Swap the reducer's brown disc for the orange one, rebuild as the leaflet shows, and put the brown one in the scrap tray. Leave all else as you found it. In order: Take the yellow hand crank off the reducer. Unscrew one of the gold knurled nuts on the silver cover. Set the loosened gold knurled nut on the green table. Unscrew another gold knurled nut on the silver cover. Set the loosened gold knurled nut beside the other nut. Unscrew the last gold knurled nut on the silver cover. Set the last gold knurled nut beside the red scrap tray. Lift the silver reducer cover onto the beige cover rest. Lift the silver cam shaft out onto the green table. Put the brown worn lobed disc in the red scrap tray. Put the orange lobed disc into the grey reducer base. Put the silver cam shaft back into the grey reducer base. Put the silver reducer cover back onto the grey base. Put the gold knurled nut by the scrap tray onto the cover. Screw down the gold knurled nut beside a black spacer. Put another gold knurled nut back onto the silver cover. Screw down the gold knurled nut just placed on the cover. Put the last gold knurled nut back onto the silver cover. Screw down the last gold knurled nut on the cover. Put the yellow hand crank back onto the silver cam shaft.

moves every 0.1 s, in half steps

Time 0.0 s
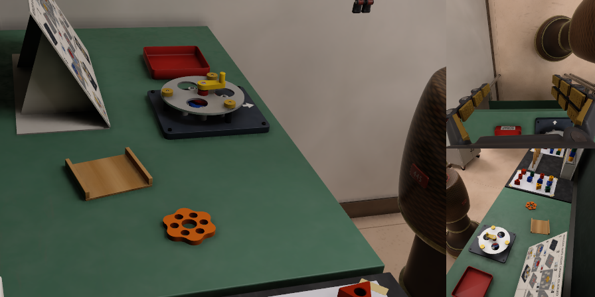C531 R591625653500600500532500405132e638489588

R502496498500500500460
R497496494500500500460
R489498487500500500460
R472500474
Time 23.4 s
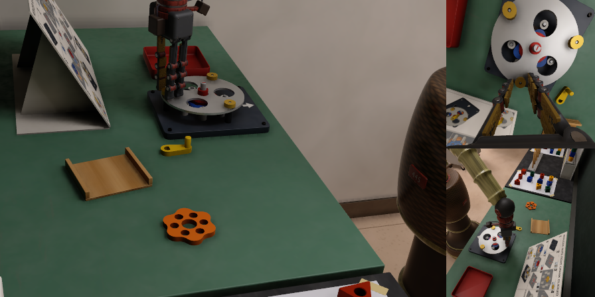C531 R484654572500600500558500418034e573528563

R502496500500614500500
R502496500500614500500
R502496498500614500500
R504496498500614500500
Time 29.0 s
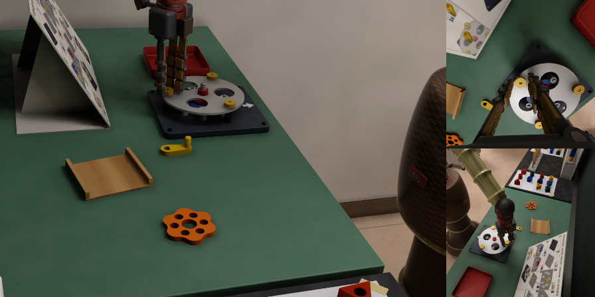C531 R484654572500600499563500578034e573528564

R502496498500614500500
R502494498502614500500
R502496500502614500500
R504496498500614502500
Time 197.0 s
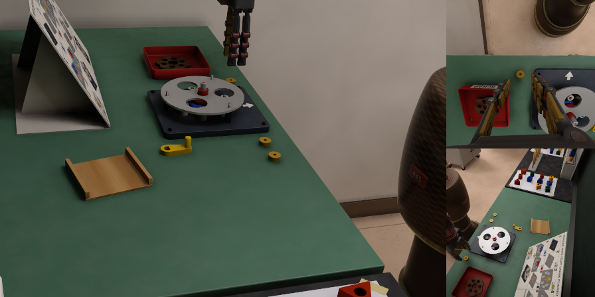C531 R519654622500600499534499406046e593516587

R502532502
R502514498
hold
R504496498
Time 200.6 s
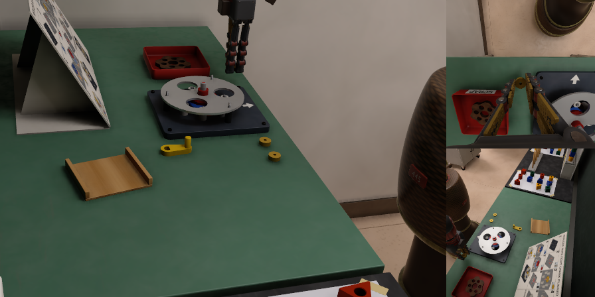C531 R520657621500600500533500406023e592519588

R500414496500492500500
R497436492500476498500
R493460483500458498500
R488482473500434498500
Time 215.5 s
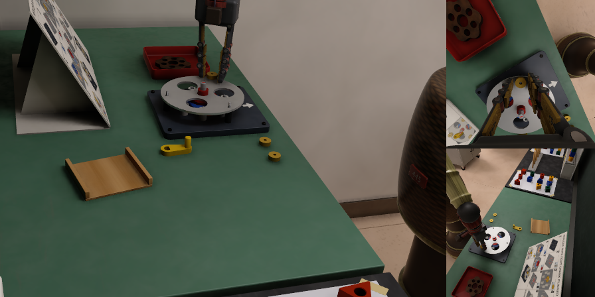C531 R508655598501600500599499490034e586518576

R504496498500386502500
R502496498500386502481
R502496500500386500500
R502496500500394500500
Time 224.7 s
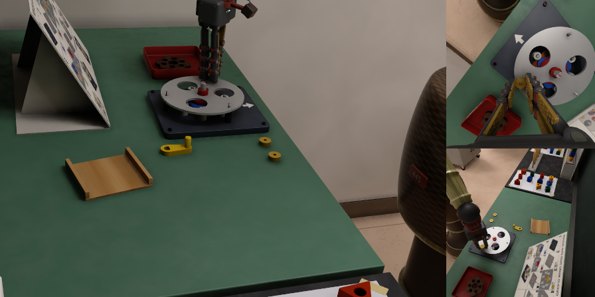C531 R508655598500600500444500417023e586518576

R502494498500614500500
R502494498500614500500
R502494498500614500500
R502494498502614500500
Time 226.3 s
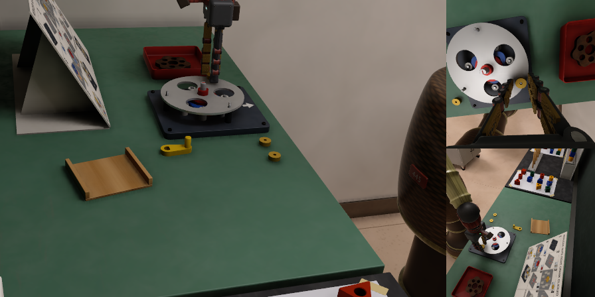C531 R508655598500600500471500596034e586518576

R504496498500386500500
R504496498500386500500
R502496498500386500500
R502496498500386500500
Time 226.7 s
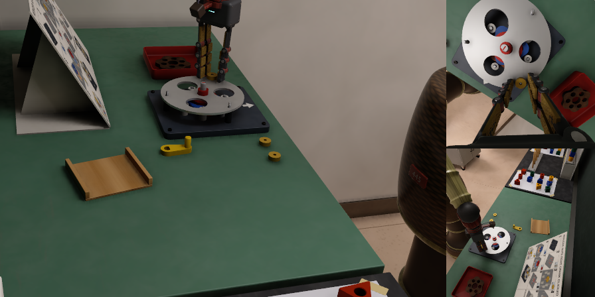C531 R508655598500600500410500544034e586518576

R502496498500386500500
R504496500500386500500
R504496500500386500500
R502496498500386500500
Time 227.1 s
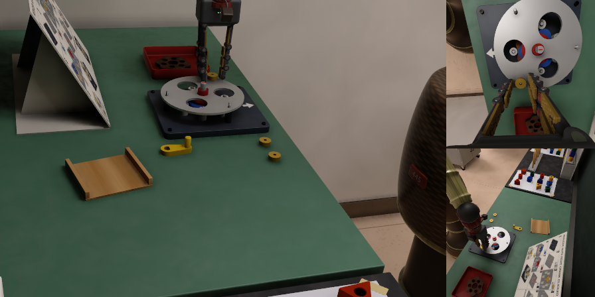C531 R508655598500600500407500464034e587518576

R502496498500386500500
R502496498500386500500
R502496500500386500500
R502496500502386500500
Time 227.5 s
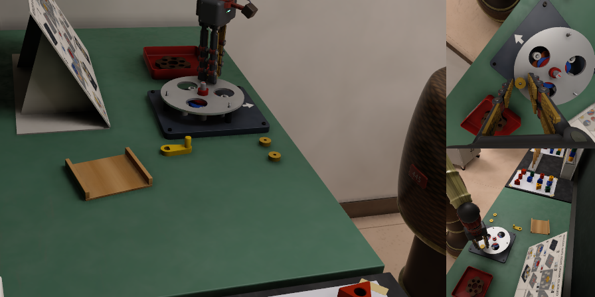C531 R508655598500600499463500407034e586518576

R502496498502386500500
R502496498500386500500
R502496498500386500500
R504496500500386500500
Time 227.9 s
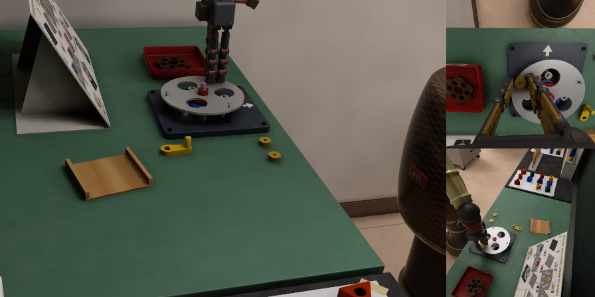C531 R508655598500600500543500410034e586518576

R504496498500386500500
R502496498500386500500
R502496498500386500500
R502496498500386500500
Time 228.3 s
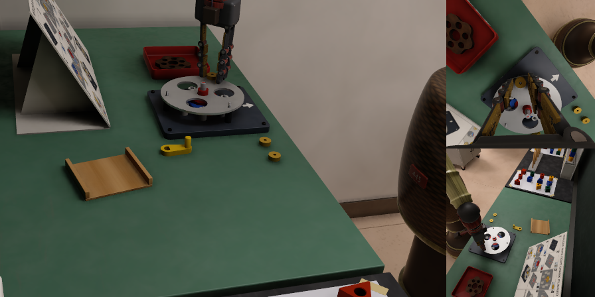C531 R508655598500600500592500460034e586518576

R502496498500386500500
R502496498500386500500
R502496498500386502481
R502496500500386502500
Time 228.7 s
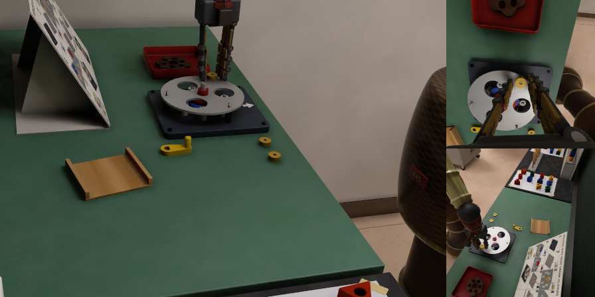C531 R508655597500600500587500550034e586518576

R504496500500394500500
R504496498500432500500
R502496498
hold
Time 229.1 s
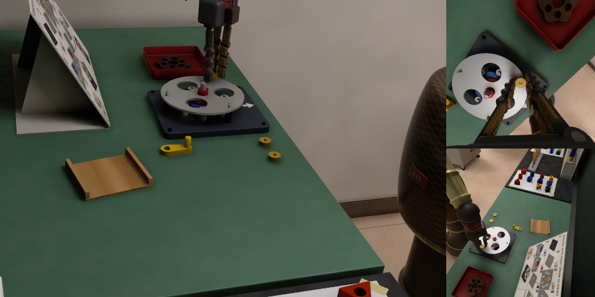C531 R508655598500600500552500586024e586518576

hold
hold
hold
R502496498500546500490
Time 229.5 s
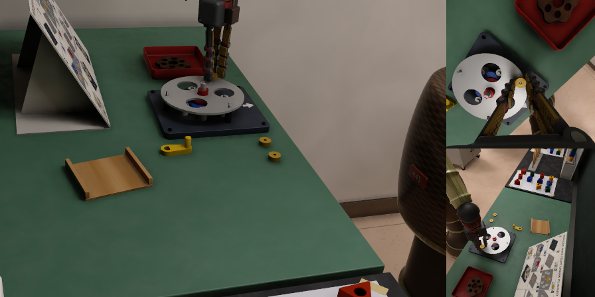C531 R508655598500600500552500585023e586518576

R502496498500592500500
R502496498500614500500
R502496498500614500500
R502496498500616500500
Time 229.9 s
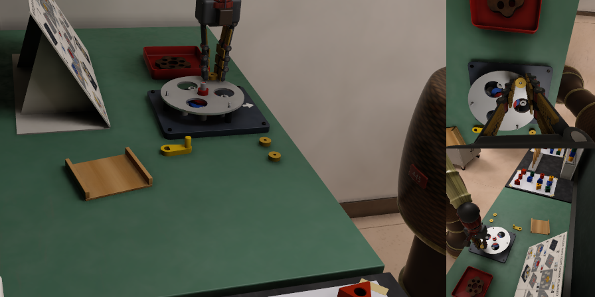C531 R508655598500600500596500529023e586518576

R502496498500616500500
R502496498500616500500
R502496498500616500500
R504496498500616500500
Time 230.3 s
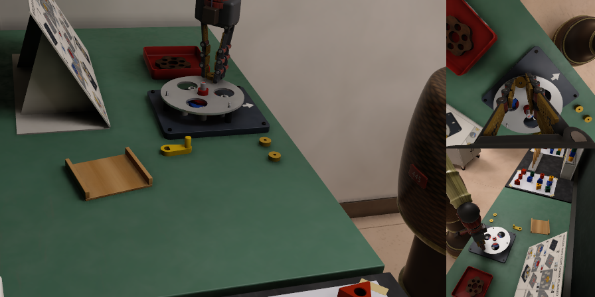C531 R508655598500600500586500448023e586518576

R504496498500616500500
R504496498500616500500
R504496498500614500500
R504496498500614500500
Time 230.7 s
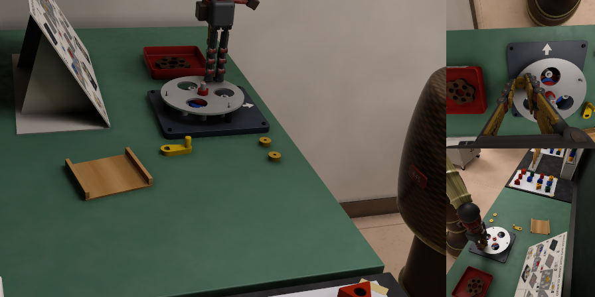C531 R508655598500600500520500402023e586518576

R504496498500616500500
R504496498500616500500
R504496496500614500500
R504496496500600500500
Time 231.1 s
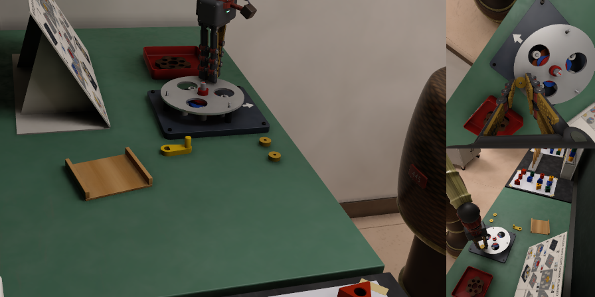C531 R508655598500600500441500419023e586518576

R504496496500586500500
R504496496500572500500
R502496496500562500500
R502496496500552500500
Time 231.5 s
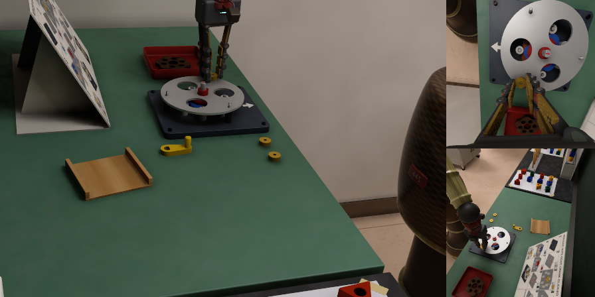C531 R508655598500600500408500460023e586518576

R502496496498544500500
R502496496498534502500
R500496496500524502500
R500496498500514500500
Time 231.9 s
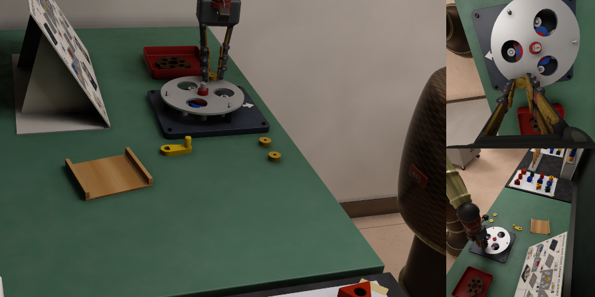C531 R508655598500600500401500484023e586518576

hold
hold
R502496498500500500500
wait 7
R502496498500500500517
hold
hold
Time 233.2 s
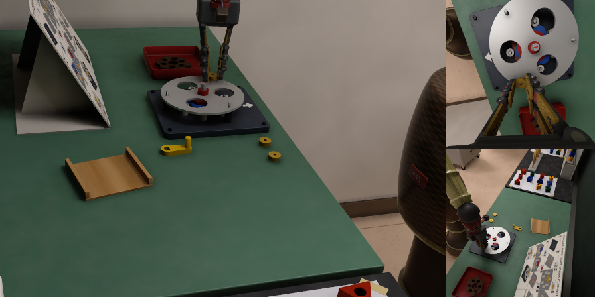C531 R508655598501600500401500486023e586519576

hold
R500494498
hold
hold
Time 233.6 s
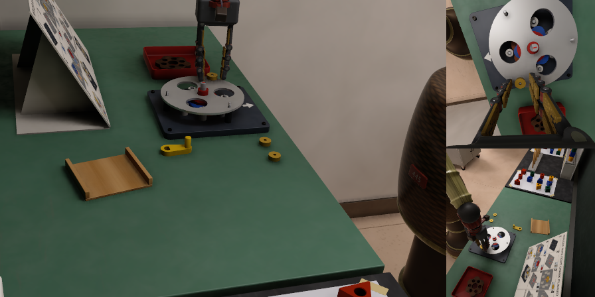C531 R507655597501600500401501486040e586519576

hold
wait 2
R504486498
R504474498
R504456494500496502500
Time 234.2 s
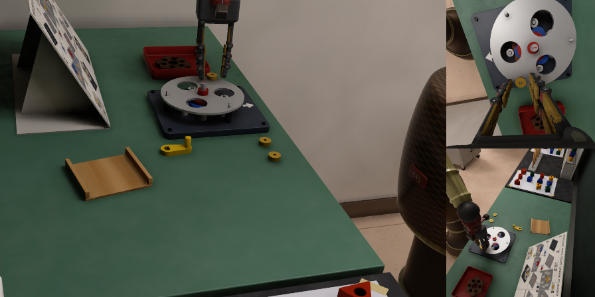C531 R508653598501600500401501486040e587517576

R509448487500488502500
R516456471500470500500
R528476452500450498500
R538490429500426500500
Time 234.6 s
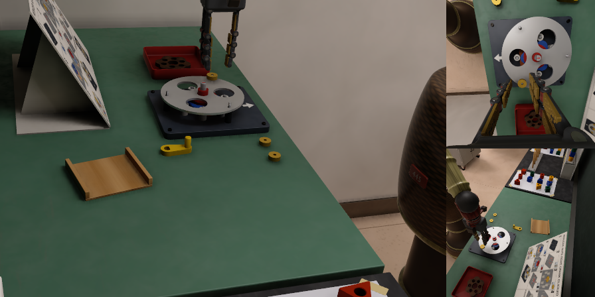C531 R511645592500600500406500466040e592511572

R546494412500408500500
R553496402500398500500
R555496400500396500500
R555496400500394498500
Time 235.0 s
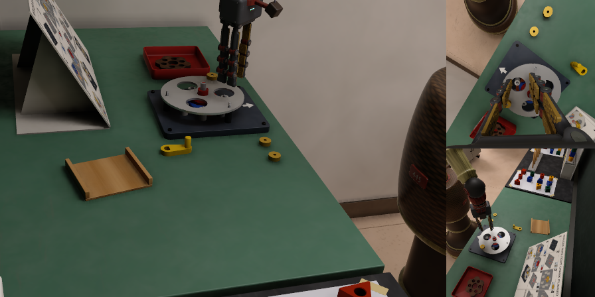C531 R521645573499600500450500413040e599505563

R555498400500392498500
R555498400498392498500
R554498402498394498500
R552496404498396500500
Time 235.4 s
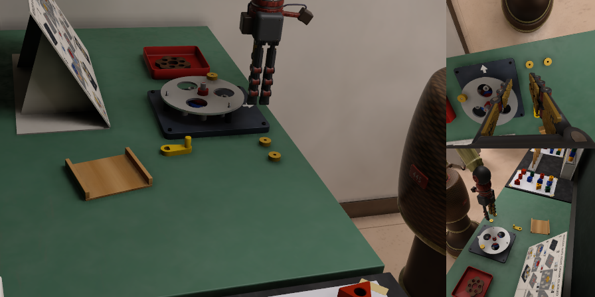C531 R530645555500600501516501401040e606501553

R548498410498402500500
R540506425498420498500
R531520444498440498500
R519540467498462500500
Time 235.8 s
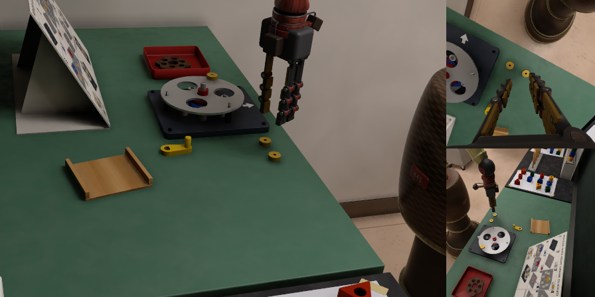C531 R540647536500600501575500434040e610500546

R511554485498480500500
R504548496
R502532500
R502512500
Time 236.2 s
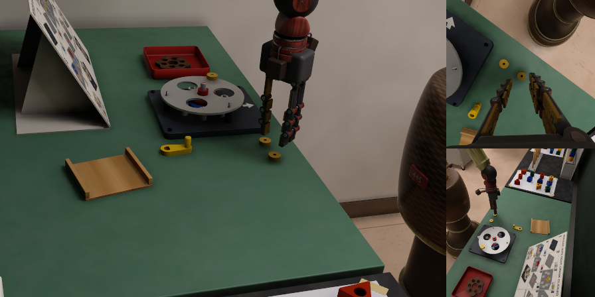C531 R541657534500600500581500441040e605504544

hold
hold
hold
hold
hold
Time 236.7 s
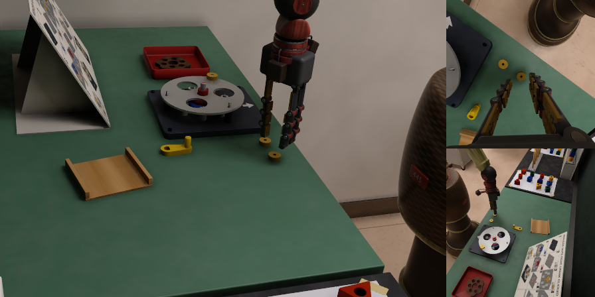C531 R541657534500600500581500441040e604504544

R502498504
hold
hold
hold
R502504500
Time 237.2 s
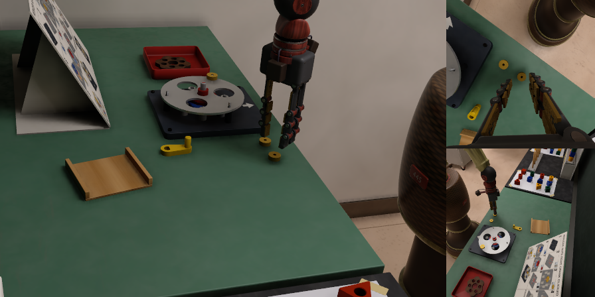C531 R541657534500600500580500441040e604504545

R502514500
R504528500
R506536499
R504534498
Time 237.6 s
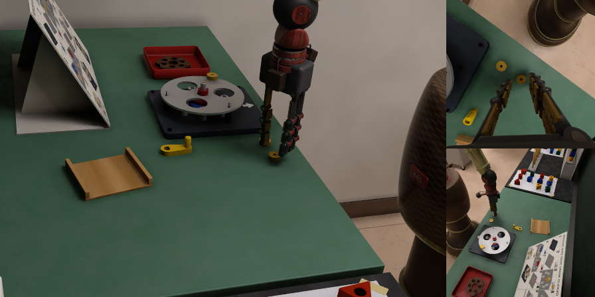C531 R542663534500600500580500441040e601508544

R502526500
R502518502
R504512502
hold
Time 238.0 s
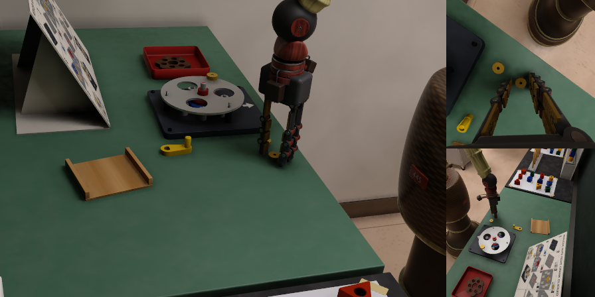C531 R542668534500600500580500441040e598510543

R502500500
R502498500500500500475
hold
hold
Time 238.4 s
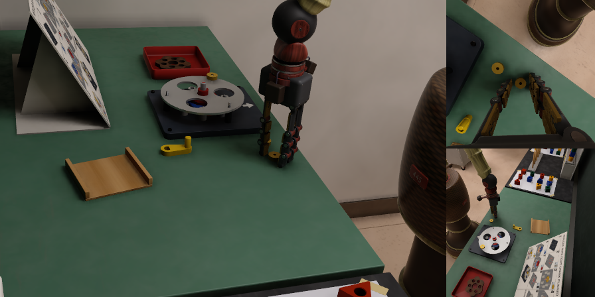C531 R542668534500600500580500441040e598511543

hold
hold
hold
hold
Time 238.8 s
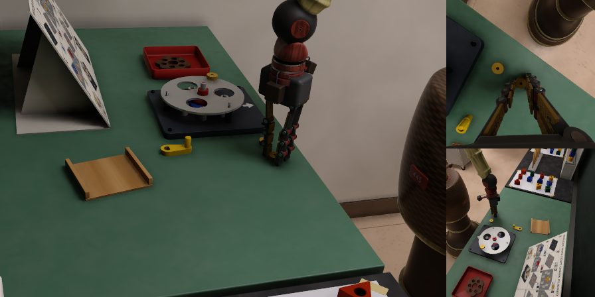C531 R542668534500600500580500441024e598511543

hold
hold
hold
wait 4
R500488502
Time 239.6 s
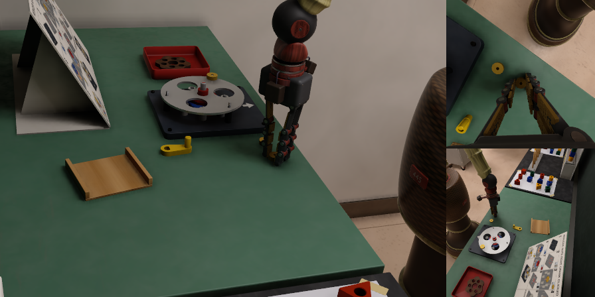C531 R542668534500600500580500441023e598511543

R500474502
R502452500
R504436500
R500420500
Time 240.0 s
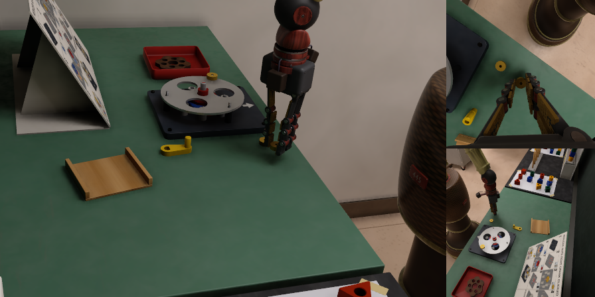C531 R542660534500600500580500441023e603506544

R500416504500496500500
R495430510500486500500
R489450515500474498500
R480474526500454498500
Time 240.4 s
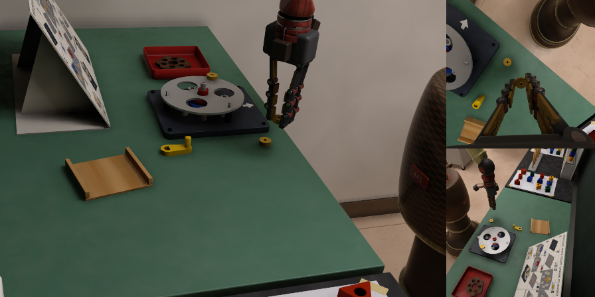C531 R541646535500600500586500449023e611499546

R469488539500434500500
R462496551500416500500
R459496557502404500500
R457496559502396502500
